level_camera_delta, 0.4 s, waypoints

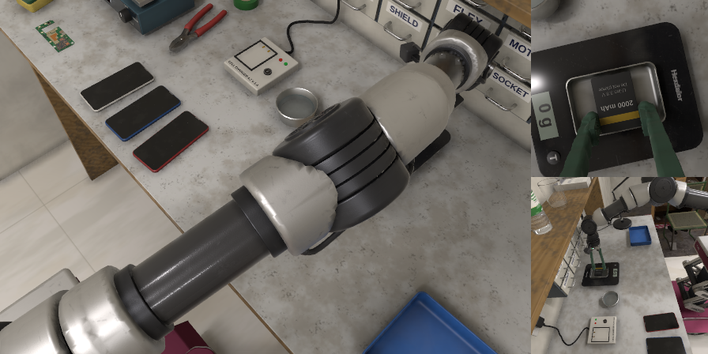R 249 759 586, -11 98 18, 76 -3 65, 45. Camera 808, 0 84 54, 100 0 0

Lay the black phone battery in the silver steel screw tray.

R500504501500500500494
